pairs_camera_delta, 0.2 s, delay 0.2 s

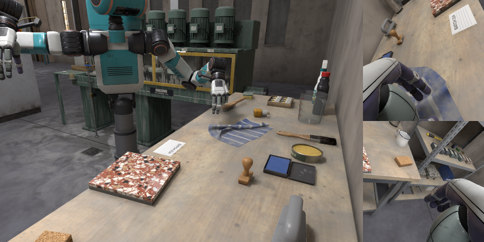R -525 -152 737, 0 94 34, 27 33 -90, 93, tips 15 -10 122, 21 103 119, 4 105 123, -13 105 119, -28 101 98. L 157 -54 1099, 0 94 34, 2 -34 94, 33, tips 15 -23 122, 24 -72 123, 6 -72 123, -9 -31 79, -18 -32 70. Camera 411, 0 -94 -34

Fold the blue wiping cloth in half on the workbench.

R: position x=+0 y=+0 z=+0 | L: position x=-2 y=+14 z=+5 rotation rx=+0.0 ry=+1.8 rz=+0.9 grip=-6 thumb thumb_x=+0 thumb_y=-4 thumb_z=-1 index index_x=-1 index_y=+3 index_z=+0 middle middle_x=+0 middle_y=+3 middle_z=+0 ring ring_x=+0 ring_y=+0 ring_z=-1 little little_x=+0 little_y=+0 little_z=+1
